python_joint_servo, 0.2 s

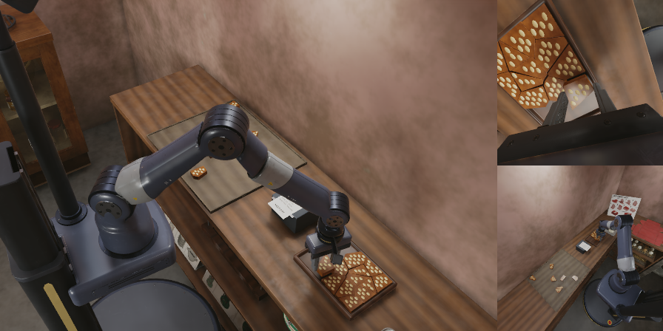R joints 36 56 68 0 55 63, 500 -323 60, 0 0 -100, -99 15 0, 47. Torso joints 497. Base. Camera -34 -854 1130, 35 63 -69, 87 -49 0
arm.servo_j([0.632, 0.981, 1.194, -0.005, 0.967, 1.092])
arm.gripper.move(0.047)
torso.move(0.497)
base.move(0.000, 0.000, 0.000)

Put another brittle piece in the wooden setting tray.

arm.servo_j([0.632, 0.985, 1.195, -0.005, 0.962, 1.093])
arm.gripper.move(0.043)
